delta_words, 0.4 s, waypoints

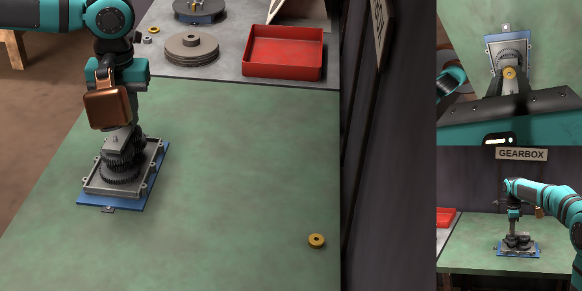R -192 609 867, 0 100 0, 100 0 -5, 28. Camera 1563, -1 62 79, 100 1 0

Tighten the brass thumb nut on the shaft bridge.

R right 0 cw 49 close 6
